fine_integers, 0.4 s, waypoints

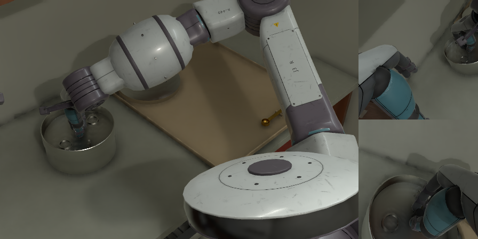R 794 -272 86, 3 -3 -100, 76 -64 4, 9, tips 22 42 153, 30 74 154, 6 70 154. L 805 7 264, 0 0 -100, -71 70 0, 119, tips 21 14 152, 30 -130 154, 6 -130 154. Base. Camera 23 497 1047, 38 -64 -66, -86 -51 0
79376,-27212,8583,28118,13050,226,949,2234,4208,15266,3008,7364,15446,551,7029,15425,80535,653,26434,-12075,28972,65,11900,2141,1351,15194,2991,-12959,15360,580,-13010,15448,0,0,0

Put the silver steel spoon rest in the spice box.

79375,-27229,8488,28101,13057,168,1038,2235,4107,15266,2999,7483,15458,542,7136,15428,80597,623,26399,-12076,28975,71,11900,2141,1350,15194,2992,-12959,15360,580,-13010,15448,1,-12,1
